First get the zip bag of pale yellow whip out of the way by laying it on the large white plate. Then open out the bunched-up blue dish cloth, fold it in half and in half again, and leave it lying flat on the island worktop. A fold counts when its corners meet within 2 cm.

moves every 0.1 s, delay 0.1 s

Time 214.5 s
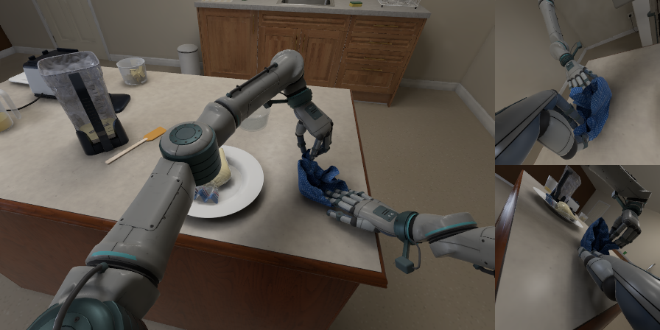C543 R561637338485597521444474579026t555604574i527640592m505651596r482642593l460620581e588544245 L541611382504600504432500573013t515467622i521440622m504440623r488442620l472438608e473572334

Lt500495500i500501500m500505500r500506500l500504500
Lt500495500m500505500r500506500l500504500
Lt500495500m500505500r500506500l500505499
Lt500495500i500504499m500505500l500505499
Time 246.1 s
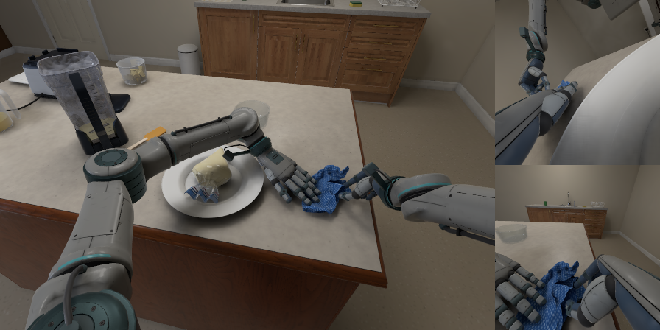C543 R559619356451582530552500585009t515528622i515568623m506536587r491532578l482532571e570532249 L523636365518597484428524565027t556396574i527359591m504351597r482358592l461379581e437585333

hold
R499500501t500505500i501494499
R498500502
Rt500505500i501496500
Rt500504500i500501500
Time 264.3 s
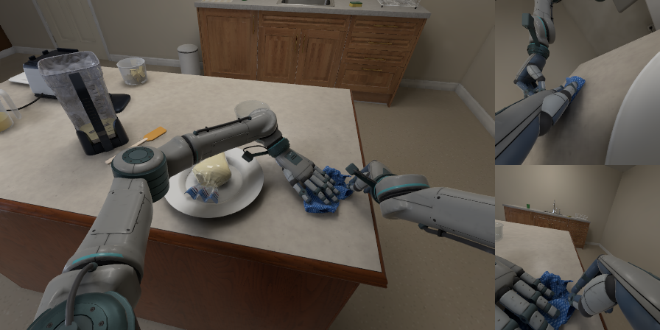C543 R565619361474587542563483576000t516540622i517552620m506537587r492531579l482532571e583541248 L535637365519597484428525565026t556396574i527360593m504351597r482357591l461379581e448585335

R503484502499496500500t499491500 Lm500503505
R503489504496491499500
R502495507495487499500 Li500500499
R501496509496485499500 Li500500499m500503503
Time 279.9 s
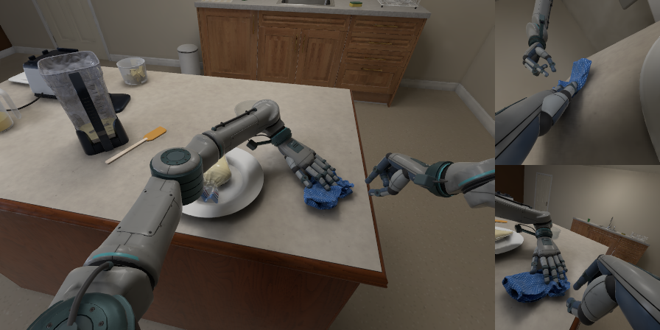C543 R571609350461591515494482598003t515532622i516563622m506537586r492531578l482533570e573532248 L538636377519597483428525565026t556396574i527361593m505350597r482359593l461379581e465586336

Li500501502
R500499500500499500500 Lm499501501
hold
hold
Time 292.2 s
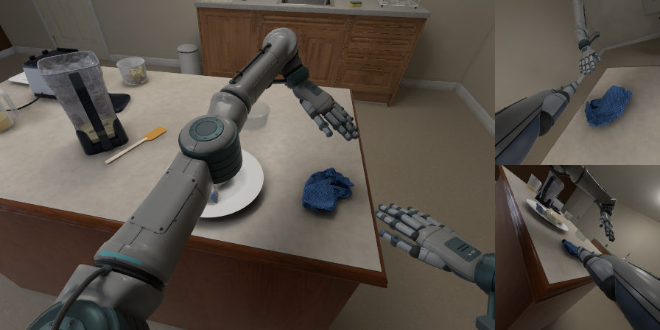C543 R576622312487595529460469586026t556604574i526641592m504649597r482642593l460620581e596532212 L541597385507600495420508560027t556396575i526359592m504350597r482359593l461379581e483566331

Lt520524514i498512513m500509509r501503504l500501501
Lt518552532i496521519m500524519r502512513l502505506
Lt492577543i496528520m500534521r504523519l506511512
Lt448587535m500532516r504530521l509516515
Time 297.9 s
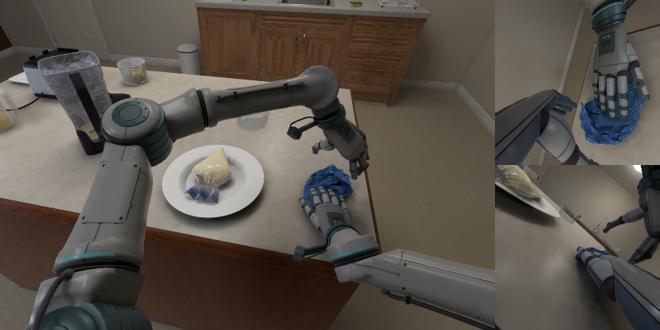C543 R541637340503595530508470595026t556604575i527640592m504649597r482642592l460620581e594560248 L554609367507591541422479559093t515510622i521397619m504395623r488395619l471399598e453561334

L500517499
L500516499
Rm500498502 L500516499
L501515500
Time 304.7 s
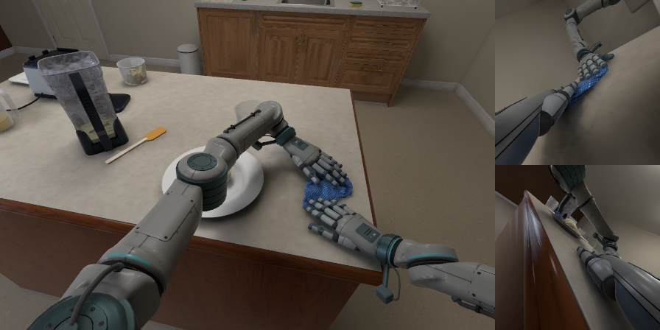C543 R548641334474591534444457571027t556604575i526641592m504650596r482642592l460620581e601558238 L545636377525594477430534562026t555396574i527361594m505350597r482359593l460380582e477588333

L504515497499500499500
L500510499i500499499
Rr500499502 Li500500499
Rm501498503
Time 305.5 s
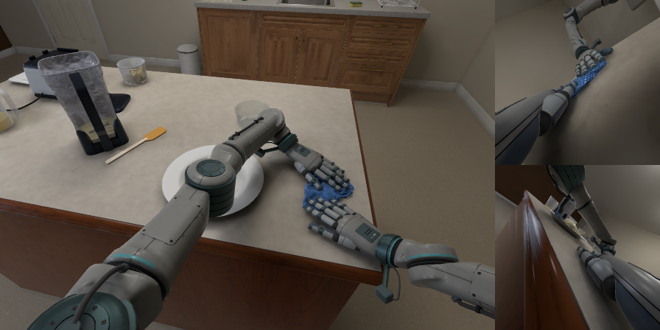C543 R548640334474590534444457571027t556604575i526641592m504650597r482641593l460620581e601558238 L546639376527593476430536562027t555396574i527358590m505350596r482358592l460380582e480590332

Rm500498502r500499500 Li499503503m499502503
Lr501500501
Rm501498502 Li500503504
Lt500501502
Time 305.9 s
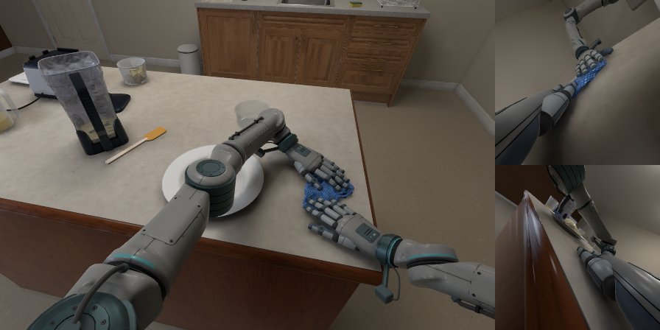C543 R548641334474590534444457571027t556604575i526641592m504650597r482641592l460620581e601558238 L546639376527593476430536562027t555396574i526360591m504350596r483358593l460380582e480590332

hold
Rr500499502 Lm499503503
Lt500500501
hold
Lm500502502
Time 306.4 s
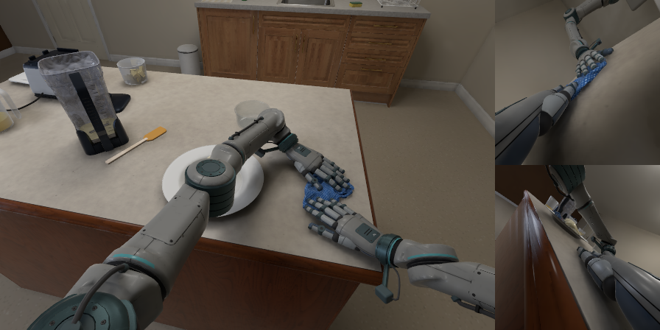C543 R548641334474590534444457571027t556604575i526641592m504650597r482641593l460620581e601558238 L546639376527593476430537562027t556397575i527360592m504350597r483358593l460380582e480590332

Rm501498503 Lt500500501r500500499
Rr501499501 Lr500500499
Lt501500500r499500499
hold
R500500501m501498502 L500502501r500501500
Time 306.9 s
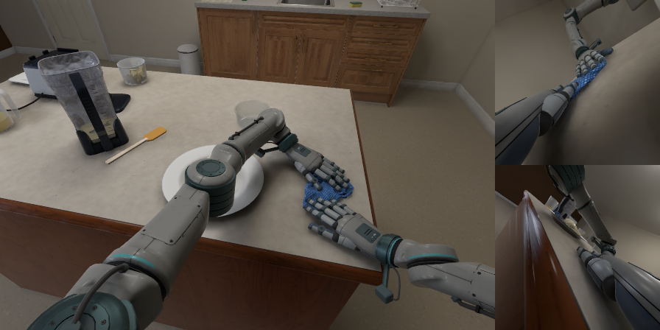C543 R548640334474590534444457571027t556604575i526641592m505650597r483641593l460620581e601558238 L546639376527593476430536562027t557397575i527360592m504350597r482358592l460380582e480590332

R500495501m500498501r500500501 L500497502t499500500
R500489501m500498502 L500490502i500502504m500502503
R500485501500500500500m500500499r499500499 L500486501t498499500m500501501r500500501
R500484500m500501499 L500484500t499499500i500499499m500499499
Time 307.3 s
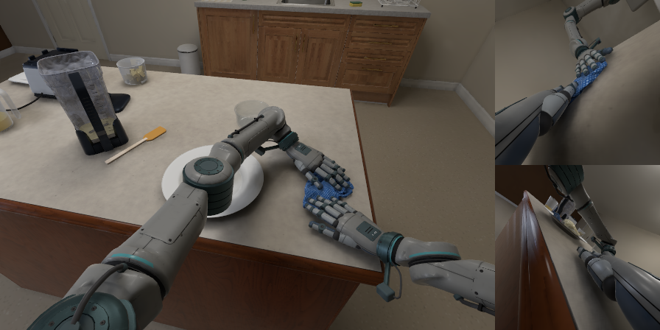C543 R548637334474591533444458571026t556604575i526641592m505648599r483641593l460620581e600554237 L546637376526593476430536562025t556397575i527362595m504352599r482359592l460380582e477588333

R500484499m500502498r500501498 L500484500i500498498m500498498
R502485497499501500500 L501482500501500500500i500498497
R508484492499503500500 L503477501503499502500t501500500i500498497
R515484486498506499500 L506473501506499504500t500500499
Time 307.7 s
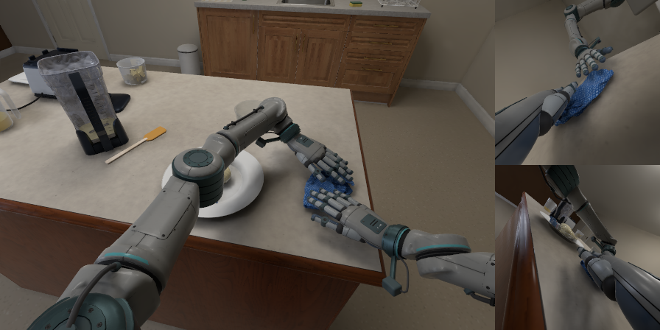C543 R549630332474591533445458572027t556604575i526641592m505650597r483642592l460620581e599547233 L546629376526594478430534562026t556396575i527360593m504350597r482359593l460380582e473583334

R522487479497508498500 L510469501509498506500t501500500r500500499e492481502
R527490473497510498500e509489464 L512468501512497508500t497499500m500500499e494479501
R528491472497511498500e509490462 L512468502513496509500t494498500
R528491472496511499500e504487464 L513468502513497508500t495498500m500500499
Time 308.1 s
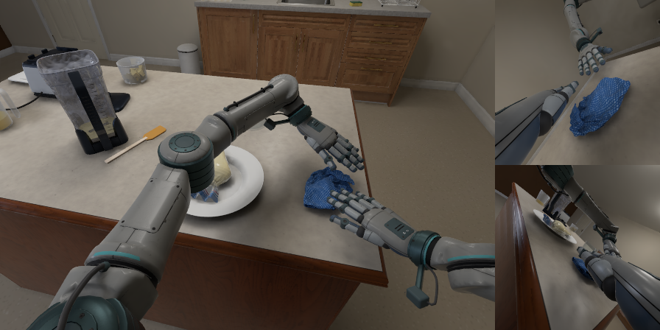C543 R559625323481592533454462580027t556604575i526641592m505650597r483642592l460620581e602542218 L550616377516598493424517563027t556396574i527359591m504350597r482359592l460380582e470573335

R527492473496511499500 L512471502512497508500t498499500m500500501r500500501
R526492475496510498500 L512472502511497508500t501500500m500500501
R521494479496508498500 L510477502509498506500
R516495485497506498500 L507483502507498504500
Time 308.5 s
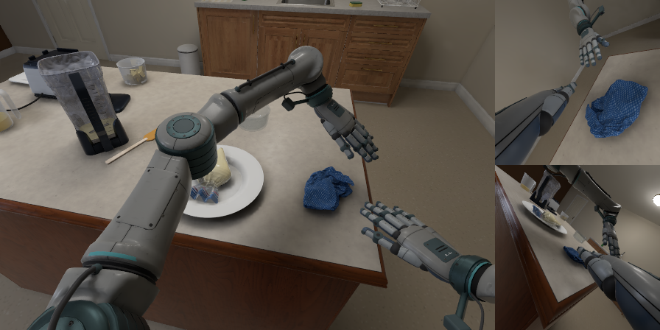C543 R571621311488594531467467588027t556604575i526641592m505650597r483642592l460620581e600536205 L555603379504599511421496561026t554395574i527359591m504350597r482359593l460380582e475564333

R508498493 L503492501504499502500t501501500m500499499r500500499
Lm500500499
L500500501
L500500501500500500500t501500500
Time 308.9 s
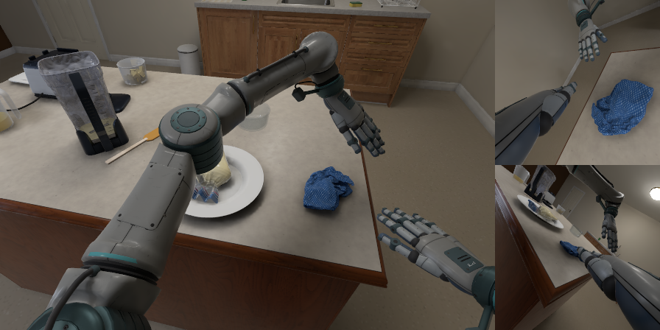C543 R574620308490595529470469590027t556604575i526641592m505650597r483642592l460620581e599534203 L556600379501599516420491559027t554396574i527359591m504350597r482359593l460380582e476562332

Lr500500501
Lt501500500
Lt511509505i499505507m500503504r500501501
R500500500 L500500500t522533521i497517517m500510511r501506507l501501501
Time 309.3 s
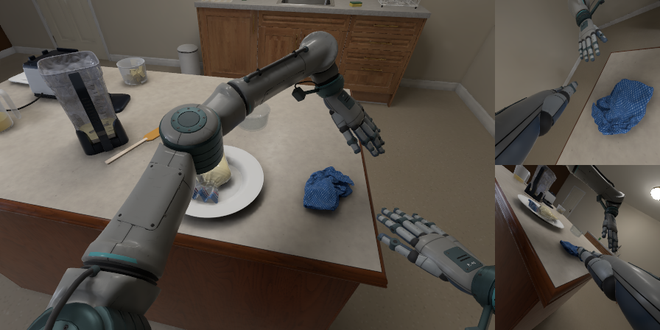C543 R574620308490595529470469590027t556604575i526641592m505650597r483642592l460620581e599534204 L556600379501599516420491559027t556396574i527359591m504350596r482359593l460380582e476562332

Lt512562538i496525522m500529522r503516515l504506507
Lt478584543i496531520m500532519r504526521l507511511
Lt443583529m500530514r504527518l508512512
Lt449553511i499511505m500518506r502517510l507512510
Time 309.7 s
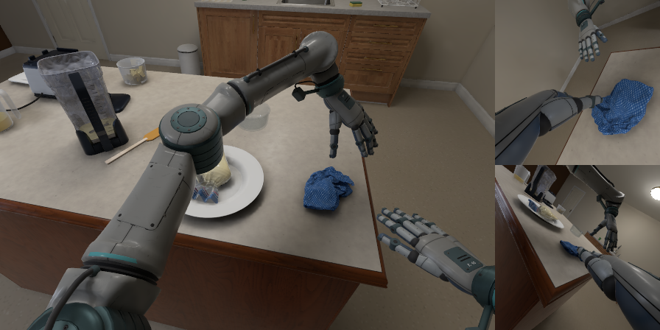C543 R574620308490595529470469590027t556604575i526641592m505650597r483642592l460620581e599533204 L556600379501599516420491559070t561469619i522389616m504380619r486379612l466388590e476562332

Li499504502m500511503r501509504l504508506
Lt489510498r500505502l502504503
R501498502499500501500 Lt494505498l501502501
R505491511496499502500e474474525 Lt495504498r500502501
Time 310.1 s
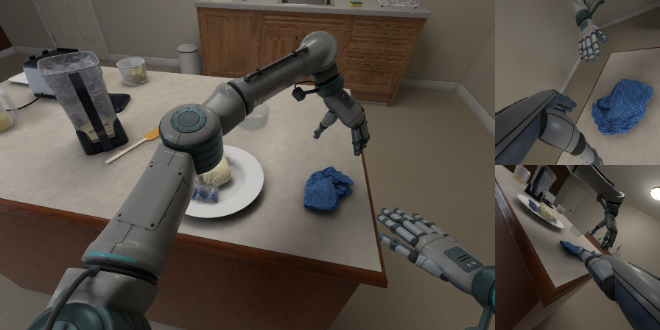C543 R574620308490595529470469590027t556604575i526641592m505650597r483642592l460620581e597532205 L556600379501599516420491559093t518507624i521396619m504395623r487393619l471398598e476562332

R509484520494497503500e455462542 Lt498502499
R511478526491496505500e447467550 Lt499501499
R513474531489495506500e452482550
R514473531488495506500e465498547
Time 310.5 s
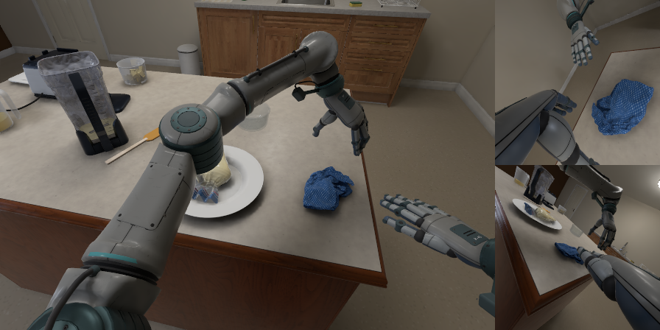C543 R578612317483597518467477592027t556604575i526641592m505650597r483642592l460620581e578519225 L556600379501599516420491559093t515510622i521396619m504395623r487394619l472399598e476562332

R514475530489495506500e476508543
R512478526490495505500e482513538
R508482521492496504500e487515532
R504489513496498503500e492510519
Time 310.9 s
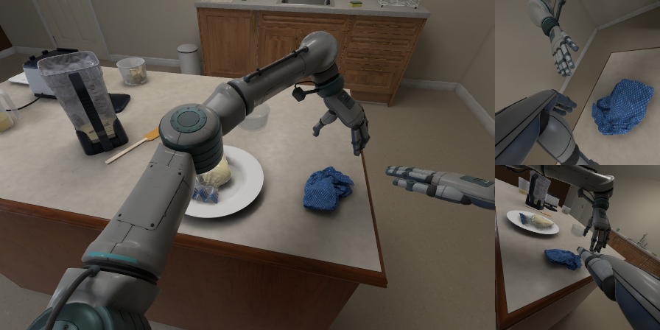C543 R583602328474597500462490592027t556604575i526641592m505650597r483642592l460620581e569524242 L556600379501599516420491559093t515510622i521396619m504395623r487394619l472399598e475562332

R501495505e497504507
hold
hold
hold
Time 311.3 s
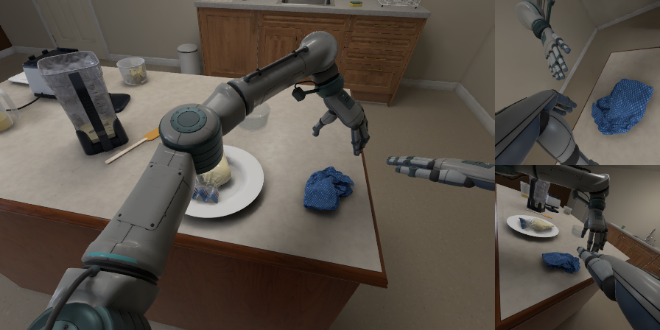C543 R584600330473596498461491592027t556604575i526641592m505650597r483642592l460620581e568525244 L556600379501599516420491559093t515510622i521396619m504395623r487394619l472399598e476562332

Rt505497501i500497503m500499501
Rt520476514i498488513m499492509r500497504l500499501
Rt518448533i496476521m499479518r502489512l502496505
Rt493422543i496469521m499467521r503479519l506490511
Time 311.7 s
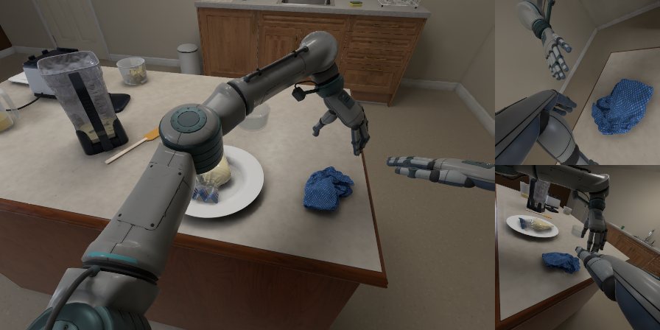C543 R584600330473596498461491592033t568591583i525633600m504645602r483641594l461620582e568525243 L556600379501599516420491559093t515510622i521396619m504395623r487394619l472399598e476562332

Rt449411535i497477514m500471516r504470522l509487513
Rt447436517i498486507m500479509l508488511
Rt458466502m500486504
Rt483486496r501493503l503495504
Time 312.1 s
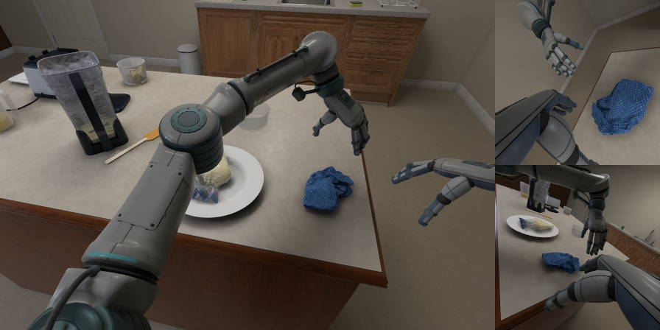C543 R584600330473596498461491592093t527499625i521605618m504611622r487611617l470606595e568525243 L556600379501599516420491559093t515510622i521396619m504395623r487394619l472399598e476562332

Rt492493497
Rt499496498 L493491497498497499500
Rt498498499 L483477494495492498500
L474467492493488497500
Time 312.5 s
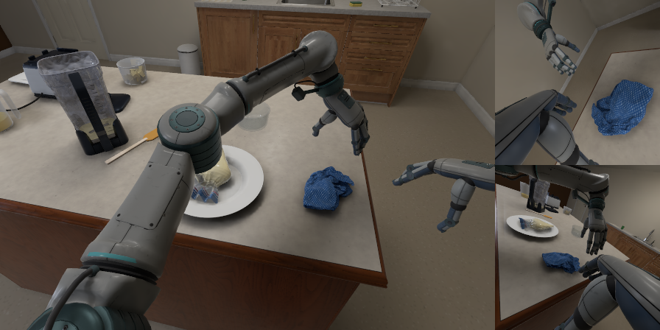C543 R584600330472596498461491592093t516490622i521604619m504605623r488606619l472602598e568525243 L554597378501599514418493557093t515510622i521396619m504395623r487394619l472399598e469560333

Rt499500500 L470462491492487496500
L470461490492486496500e460491499
L472464491492487496500
L476470492493489497500
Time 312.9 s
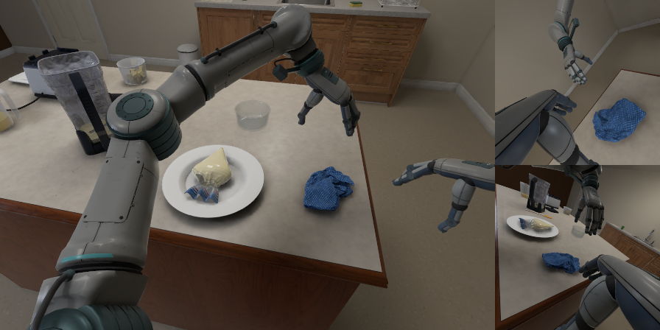C543 R584600330473596498461491592093t515490622i521604619m504605623r488606619l472602598e568525243 L542581374505600504408503539093t515510622i521396619m504395623r487394619l472399598e452556333

L482477494494492498500
L489485496496495499500
hold
hold
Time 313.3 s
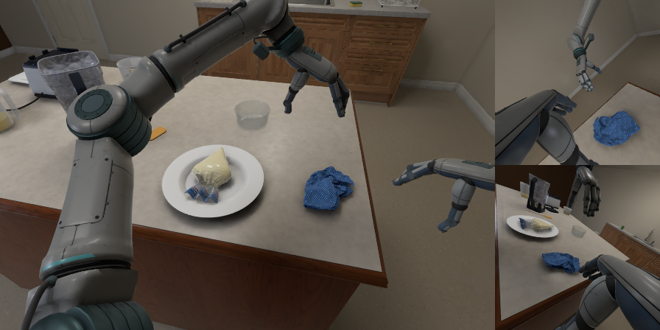C543 R584600330473596498461491592093t515490622i521604619m504605623r488606619l472602598e568525244 L535572371508600498405508529093t515510622i521396619m504395623r487394619l472399598e446554331

hold
hold
R500500500
hold
